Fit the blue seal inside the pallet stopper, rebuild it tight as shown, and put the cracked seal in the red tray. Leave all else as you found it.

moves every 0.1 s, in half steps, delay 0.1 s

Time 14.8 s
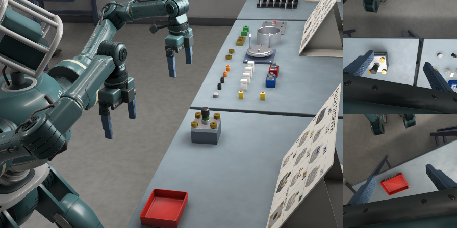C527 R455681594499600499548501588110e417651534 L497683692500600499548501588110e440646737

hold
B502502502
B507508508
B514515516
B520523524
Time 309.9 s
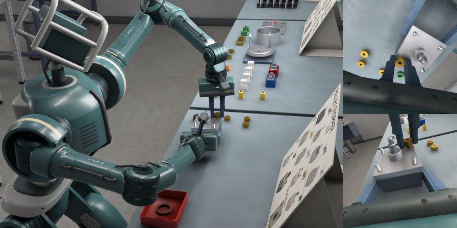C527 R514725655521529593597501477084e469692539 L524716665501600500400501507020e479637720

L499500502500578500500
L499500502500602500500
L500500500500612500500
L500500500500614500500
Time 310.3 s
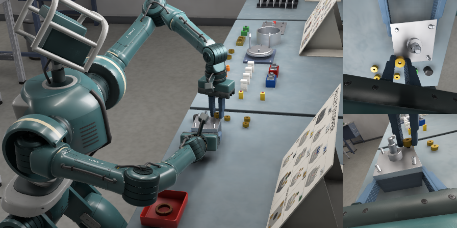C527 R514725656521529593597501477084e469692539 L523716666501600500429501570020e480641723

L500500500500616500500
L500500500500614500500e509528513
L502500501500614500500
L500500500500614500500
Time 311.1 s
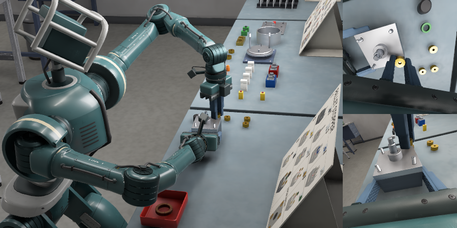C527 R514725656521529593597501477084e469693539 L524716667499600499581501558020e483650727

L502502501500614500500
L502502501500614500500
L502502501500616500500
L501500503500616500500e504516504
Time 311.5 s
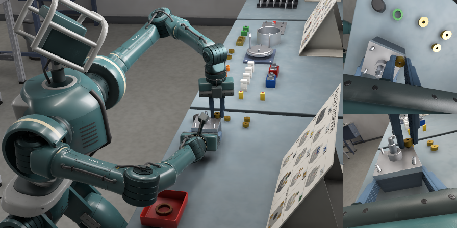C527 R514725656522529593597501477084e469693539 L525716666499600500597501475020e483653729

L501502503500614500500
L499502502500612500500e501496498
L500502500500614500500
L500502500500614500500
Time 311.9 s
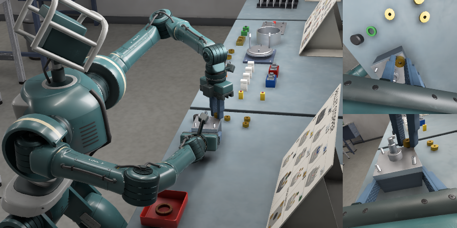C527 R514725656521529593597501477084e469693539 L525716666499600501542501409020e484654729

L500502500500612500500
L499502502500610500500e498496499
L499502502500590500500
L499502502500564500500
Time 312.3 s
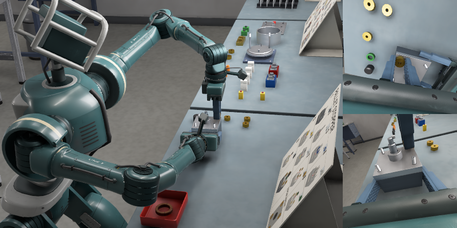C527 R514725656521529593597501477084e469693539 L525716665500600501465501406020e484654729

L501502503500534500500
hold
hold
L499502502500500500515
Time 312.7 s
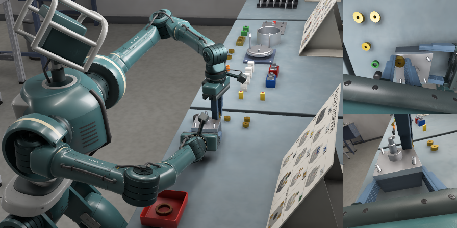C527 R514725656521529593597501477084e469693539 L525716665500600501451501413020e484654729

L499502502500500500508
L500500500
hold
L501500498500496500500
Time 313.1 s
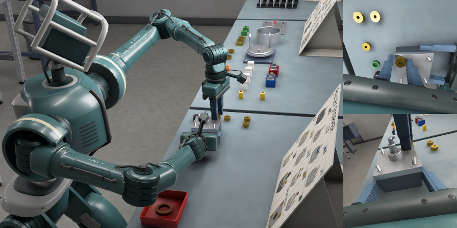C527 R514725656521529593597501477084e469693539 L525716665500600501451501413028e484654729

L500500500500476500500
L500500500500450500500
L500500500501420498500
L500500500500398500500e497490496
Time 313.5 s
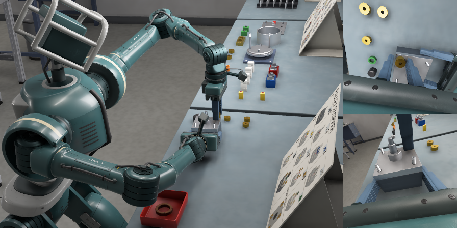C527 R514725656521529593597501477084e469693539 L525716665500600501486501401028e483653729

L498498499500388500500
L500498500500386500500
L501498498500386500500e498488495
L501500498500384500500
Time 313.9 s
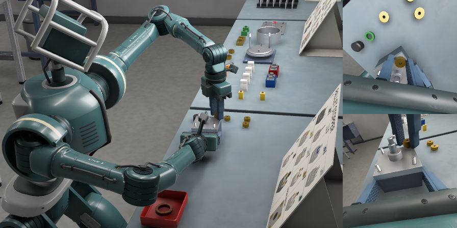C527 R514725656521529593597501477084e469692539 L525716666499600500566501425028e483650728

L500500500500386500500
L500498500500386500500
L500500500500386500500
L499500502500386500500
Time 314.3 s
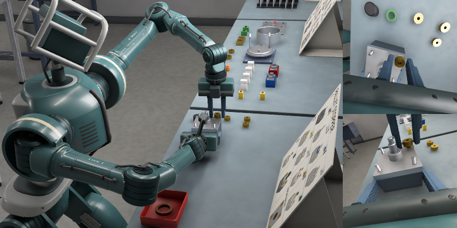C527 R514725656521529593597501477084e469692539 L525716667499600500600501503028e481646726

L499500502499386502500
L500500500500386500500e496484491
L500500500500386500500
L500500500500386500500
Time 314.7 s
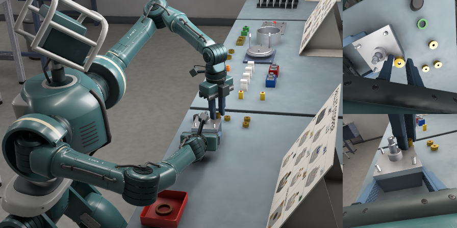C527 R514725656521529593597501477084e469692539 L524716667500600499562501578028e480642724

L500500500500386500500
L500500500500386500500e494480486
L500500500500386500500e498494495
L500500500500388500500e501504503
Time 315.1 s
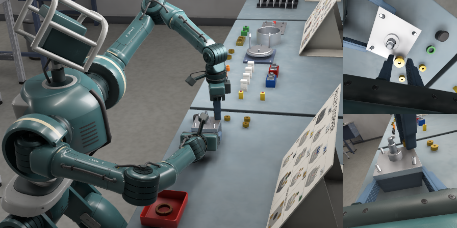C527 R514725656521529593597501477084e469692539 L524716667501600499480501598028e479638721

L500500500500386500500e500500500
L498500499500386500500e498498499
L498500499500386500500e499496497
L500500500500388500500e501502503
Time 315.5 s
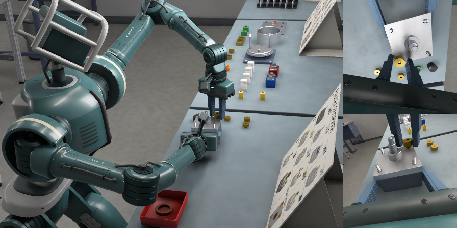C527 R514725655521529593597501477084e469692539 L523716666501600500412501548028e479638721

L502500501500410500500
L500500500500436500500
L501498498501466498500e498496499
L500500500500490500472
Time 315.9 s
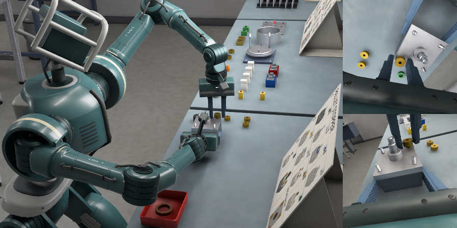C527 R514725655521529593597501477084e469692539 L524716665501600501400501499028e479637721

hold
hold
hold
L500500500500504500500
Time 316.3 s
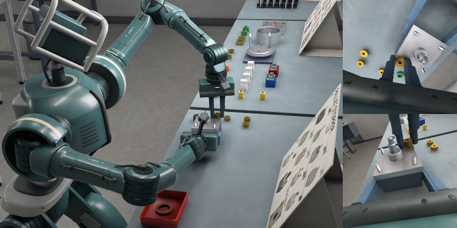C527 R514725655521529593597501477084e469692539 L524716665500600500400500498020e479637721

L500500500500524500500
L500500500500550500500
L500500500500580500500
L500500500500602500500
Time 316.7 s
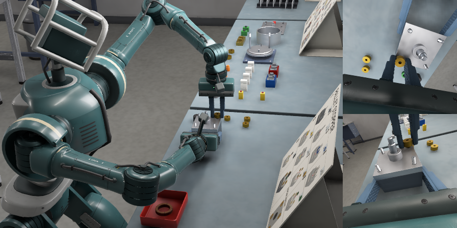C527 R514725655521529593597501477084e469692539 L524716666501600500406501535020e480640722

L500500500498612499500
L498500499500614500500
L498500499500614500500
L498500499500614500500
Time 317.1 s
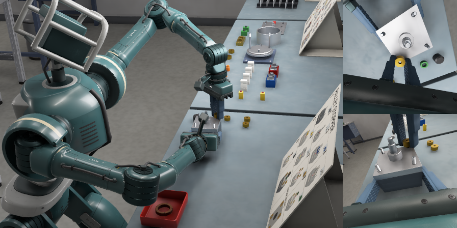C527 R514725655521529593597501477084e469692539 L524716666501600499465501594020e481644725

L498500499500614500500
L498500499500614500500e505524512
L497500501500614500500
L499500502500614500500
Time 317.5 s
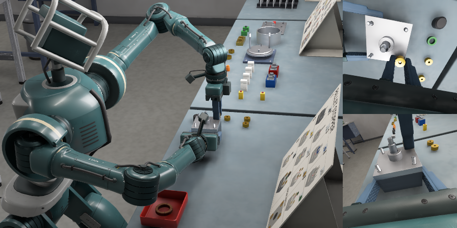C527 R514725656521529593597502478084e469692539 L524716667500600499550501587020e482649727

L499500502500612500500
L499500502500614500500
L501500503502614501500e506518505
L501500503502614501500
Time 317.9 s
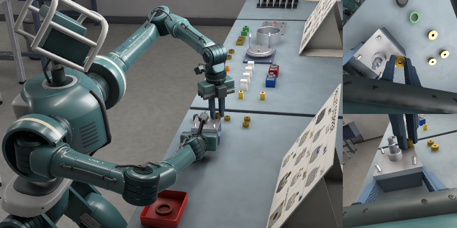C527 R514725656521529593597502478084e469692539 L525716666499600499598501518020e483652728

L501500503500614500500
L503500504500612500500
L503500504500614500500
L503500504501616498500e500500500
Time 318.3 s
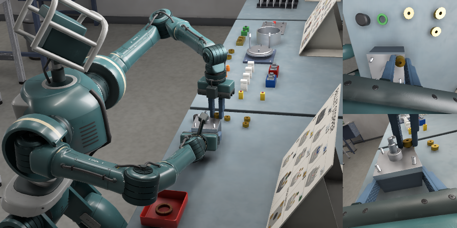C527 R514725656521529593597502478084e469692539 L525716666498600500577501436020e484654729

L504500502501614498500
L504500502501612498500
L504500502501612498500e498496499
L504500502500610500500
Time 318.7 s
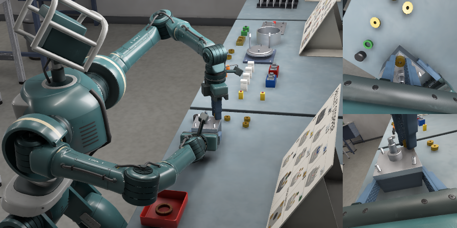C527 R514725656521529593597502477084e469692539 L525716665499600501501501400020e484654729

L502500501500590500500
L503500499498566499500
L503500499498536499500
hold
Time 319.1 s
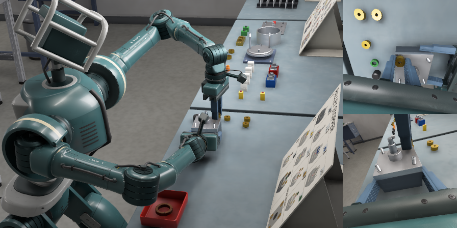C527 R514725656522529593597502477084e469692539 L524716665500600501452501413020e484655729

hold
L503500499500498500515
L503500499501498498508
hold
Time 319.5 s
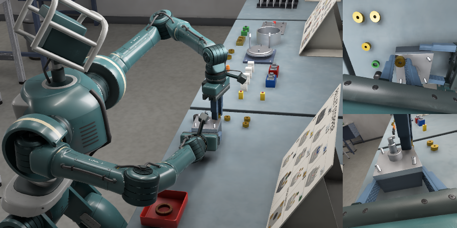C527 R514725656522529593597502477084e469693539 L525716665500600502451501413028e484655729

hold
L500500500499496502500
L500500500499476502500
L500500500500450500500
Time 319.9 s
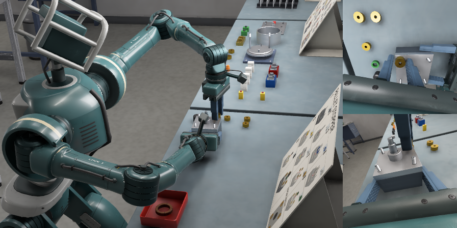C527 R514725656522529593597502477084e469692539 L525716665500600501458501409028e484654729

L500498500501420498500
L500500500500396500500
L500500500500388500500
L500500500500388500500e496490498
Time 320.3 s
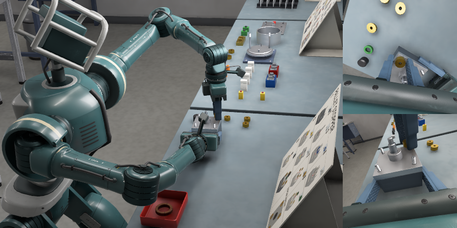C527 R514725656522529593597501477084e469692539 L525716666499600501528501404028e483651728

L500500500500386500500
L500500500500384500500
L500498500500386500500
L500500500500386500500e496486494
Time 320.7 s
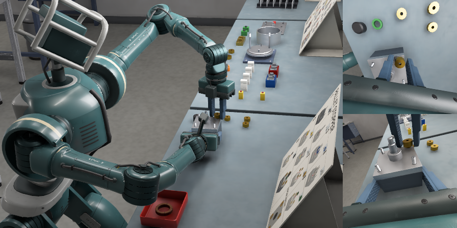C527 R514725656521529593597502477084e469692539 L525716667499600500592501460028e482648727

L500500500500386500500
L500500500500386500500
L498500499500386500500
L498500499502386501500
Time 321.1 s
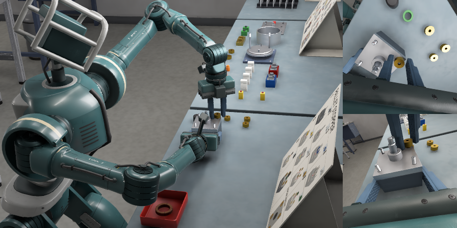C527 R514725656521529593597502477084e469692539 L525716667500600499589501545028e481644725

L500500500500386500500
L502498501500386500500
L500500500500386500500e495482488
L501500498500386500500
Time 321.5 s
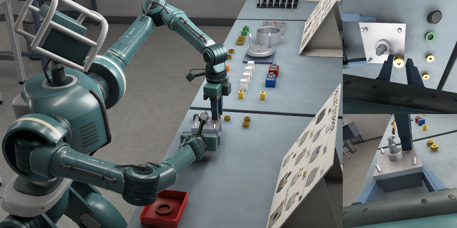C527 R514725656521529593597502477084e469692539 L524716667500600499523501597028e479639722

L498500499500386500500e496492494
L500498500500388500500e498498499
L500500500500386500500e499502502
L500500500500386500500e501502503
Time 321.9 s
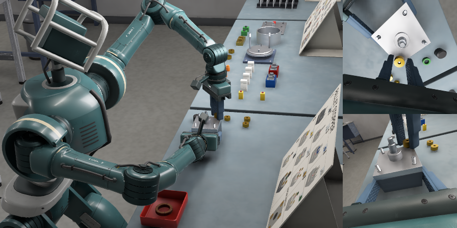C527 R514725656521529593597502477084e469692539 L524716666501600500440501580028e479638721

L498500499500386500500e499500502
L500500500500390500500e501504503
L500500500500410500500
L500502500500434500500e499496497
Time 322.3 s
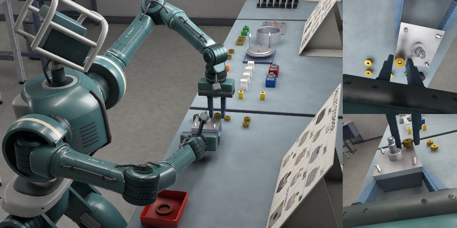C527 R514725655521529593597502477084e469692539 L524716666501600500401501514028e479638721

L498500499500466500500
L500500500500490500472
hold
hold
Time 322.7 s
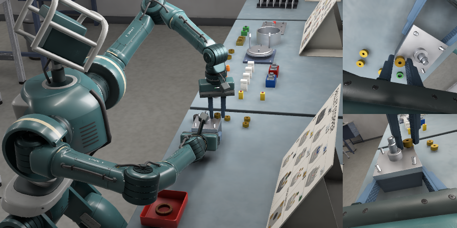C527 R514725655521529593597502477084e469692539 L524716665501600500400501498021e479638721

hold
L500500500500504500500
L500500500500524500500
L500500500500550500500
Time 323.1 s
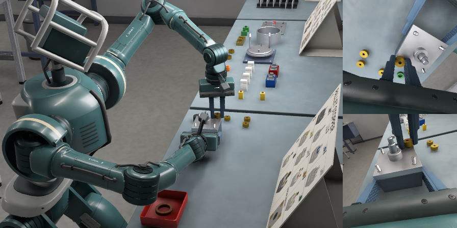C527 R514725655522529593597502477084e469692539 L524716665501600500400501506020e479638721

L500500500500580500500
L498500499500602500500
L498500499500612500500
L498500499500614500500
